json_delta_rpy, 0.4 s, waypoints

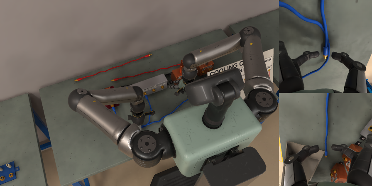R 428 -149 92, 2 -5 -100, 91 43 0, 30, tips 0 -25 129, 23 103 129, 0 22 130, -23 103 129. L 384 171 25, 1 4 -100, -98 21 0, 30, tips 0 25 129, 23 -103 129, 0 -23 131, -23 -102 129. Base. Camera -241 353 1372, 52 -17 -84, -37 -93 -4

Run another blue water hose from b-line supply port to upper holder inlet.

{"right": {"position": {"x": -0.3, "y": -0.5, "z": 0.2}, "rotation": {"roll": 0.0, "pitch": 0.0, "yaw": 0.1}, "thumb": {"thumb_x": 0.0, "thumb_y": 0.3, "thumb_z": -0.3}, "index": {"index_x": 0.0, "index_y": -0.5, "index_z": -0.4}, "middle": {"middle_x": 0.0, "middle_y": 0.3, "middle_z": 0.1}, "ring": {"ring_x": 0.0, "ring_y": -0.5, "ring_z": -0.4}}, "left": {"position": {"x": 0.8, "y": 0.3, "z": -3.5}, "rotation": {"roll": 0.1, "pitch": 0.2, "yaw": -0.4}, "thumb": {"thumb_x": 0.0, "thumb_y": -0.4, "thumb_z": -0.7}, "index": {"index_x": 0.0, "index_y": -0.5, "index_z": -0.2}, "middle": {"middle_x": 0.0, "middle_y": -0.5, "middle_z": 0.1}, "ring": {"ring_x": 0.0, "ring_y": 0.0, "ring_z": 0.4}}, "base": {"forward": -0.2, "left": -0.1, "turn_left": 0.0}}
